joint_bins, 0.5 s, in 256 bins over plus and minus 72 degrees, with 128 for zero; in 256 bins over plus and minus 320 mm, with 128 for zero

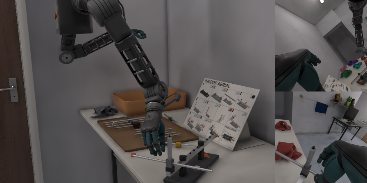R joints -11 84 -49 86 42 -60 173, 184 -722 145, 15 -21 -97, -70 -71 5, 30, tips 15 25 124, 24 69 126, 6 69 125, -10 41 65. L joints -19 26 7 135 96 -63 -58, 359 121 459, 25 -66 -71, -24 67 -70, 96, tips 15 12 123, 21 -106 124, 4 -106 125, -13 -107 122. Torso joints 619. Base. Camera -186 -1776 579, 27 94 -20, 96 -28 -4

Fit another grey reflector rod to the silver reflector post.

66 126 189 144 109 121 128 79 128 128 128 128 128 128 128 128 128 128 128 128 128 128 128 128 128 128 128 255 128 128 128 128 128 128 128 128 128 128 128 128 128 128 128 128
